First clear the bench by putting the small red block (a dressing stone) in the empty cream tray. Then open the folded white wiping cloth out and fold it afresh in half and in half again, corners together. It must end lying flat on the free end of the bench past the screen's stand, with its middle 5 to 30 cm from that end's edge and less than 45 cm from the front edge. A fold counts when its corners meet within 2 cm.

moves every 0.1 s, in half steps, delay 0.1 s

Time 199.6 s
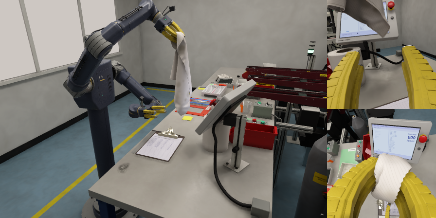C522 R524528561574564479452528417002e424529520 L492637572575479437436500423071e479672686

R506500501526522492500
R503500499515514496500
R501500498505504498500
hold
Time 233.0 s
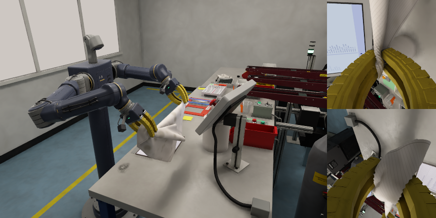C522 R486615460561579504431551552001e368594473 L529615549564571469436571531001e499600649

hold
hold
hold
hold
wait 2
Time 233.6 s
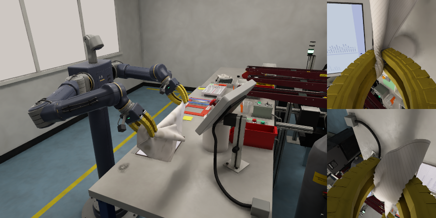C522 R486615460561579504431550552001e368594473 L529615549564571469436571531001e499600649

R490498507503504512500 L490498507503500503500
R480498511505510527500 L480496511504500506500
R476496513505512533500 L477494512503500508500
R476496515505512533500 L477496512503500508500
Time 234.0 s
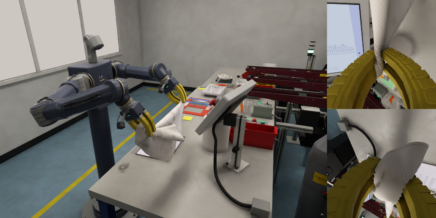C522 R483615462552586504428541557001e371592473 L526614551562573470434568532001e500599649

R476496515505512533500 L477496512505500509500
R476496515506512536500 L475496511505500509500
R475496513506512536500 L475496511505498509500
R476496513505512533500 L477496512505498509500
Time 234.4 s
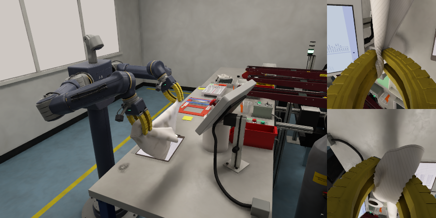C522 R477614465530595504426520564001e378587474 L521613553557577472430563534001e500597649

R476496515505512533500 L477496512505500509500
R476496515506512536500 L477498512503500508500
R476496515506512536500 L477496512503500508500
R476494515504512535500 L475496513505500509500
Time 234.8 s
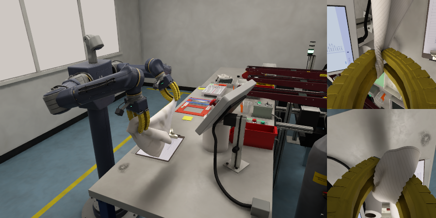C522 R472613468507600506430500571001e386580476 L516613555553581475427558535001e500593650

R476494513505512533500 L475496513505500509500e500486500
R476494513505512533500 L477496512505500509500
R476496515507512534500e535454520 L477496512505500509500
R478494514506510531500e532452521 L477496512503500508500
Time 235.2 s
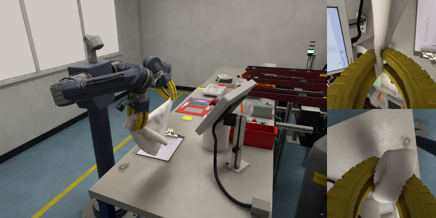C522 R467612471483598511439481577001e393573479 L511612558548585477423553537001e500590651

R485496509502506521500e521468516 L488498508502500505500
hold
hold
hold
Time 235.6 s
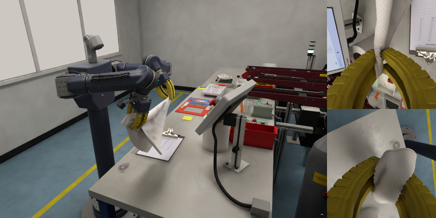C522 R464612473472595513445473579001e397566482 L508611559545587478422550537001e501588652

hold
hold
hold
hold
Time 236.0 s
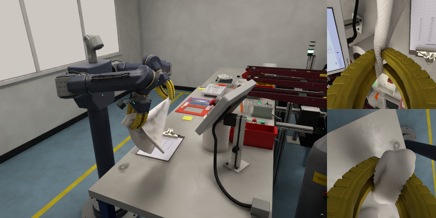C522 R464612473472595513444473579001e397566482 L508611559545587479422550537001e501587651

hold
hold
hold
hold
